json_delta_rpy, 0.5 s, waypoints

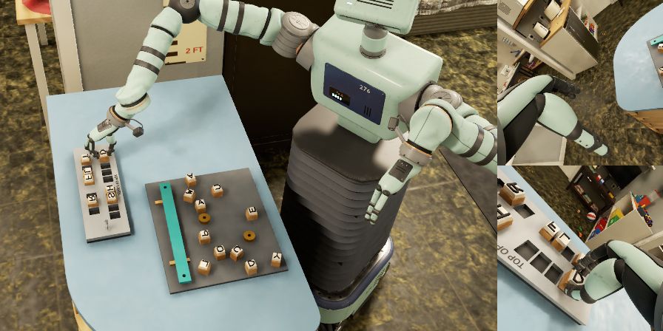R 601 -476 45, 0 0 -100, 81 -58 0, 21, tips 12 22 104, 17 55 106, 3 56 105. L 484 283 336, 0 0 -100, -100 0 0, 81, tips 13 10 103, 18 -89 104, 3 -90 105. Base. Camera 1359 541 1308, -57 -39 -72, -63 77 8

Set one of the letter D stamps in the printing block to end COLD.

{"right": {"position": {"x": -0.2, "y": -0.2, "z": -3.4}, "grip": 0.08, "thumb": {"thumb_x": 2.5, "thumb_y": 20.9, "thumb_z": -6.8}, "index": {"index_x": 0.0, "index_y": -17.0, "index_z": -6.0}, "middle": {"middle_x": 0.4, "middle_y": -5.2, "middle_z": -1.6}}, "left": {"position": {"x": 0.1, "y": 0.0, "z": 0.0}, "rotation": {"roll": 0.0, "pitch": -0.1, "yaw": 0.0}}}
